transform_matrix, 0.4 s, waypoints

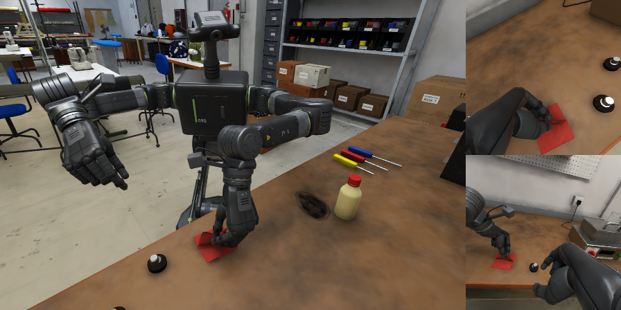R 651 -87 163, -10 43 -89, 90 42 10, 17, tips 15 24 125, 15 70 126, 6 44 74, -10 40 66, -22 40 59. L 668 115 30, -10 -43 -90, -76 -55 35, 0, tips 14 -38 125, 25 -48 125, 7 -50 127, -10 -42 58, -22 -41 53. Camera 1030 183 451, -87 -9 -49, -10 99 1
right matrix: -0.420 0.902 -0.104 0.651 0.796 0.421 0.434 -0.087 0.435 0.100 -0.895 0.163; gripper: 0.017; thumb: 0.015 0.024 0.125; index: 0.015 0.070 0.126; middle: 0.006 0.044 0.074; ring: -0.010 0.040 0.066; little: -0.022 0.040 0.059
left matrix: 0.639 -0.763 -0.101 0.668 -0.719 -0.545 -0.431 0.115 0.274 0.348 -0.897 0.030; gripper: 0.000; thumb: 0.014 -0.038 0.125; index: 0.025 -0.048 0.125; middle: 0.007 -0.050 0.127; ring: -0.010 -0.042 0.058; little: -0.022 -0.041 0.053

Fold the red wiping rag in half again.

right matrix: -0.420 0.902 -0.104 0.650 0.797 0.421 0.434 -0.088 0.435 0.100 -0.895 0.163; gripper: 0.018; thumb: 0.015 0.025 0.124; ring: -0.010 0.040 0.065; little: -0.021 0.040 0.059
left matrix: 0.639 -0.762 -0.101 0.668 -0.719 -0.545 -0.431 0.115 0.274 0.348 -0.897 0.030; thumb: 0.016 -0.049 0.122; index: 0.023 -0.043 0.123; middle: 0.006 -0.043 0.123; ring: -0.011 -0.042 0.058; little: -0.021 -0.041 0.052
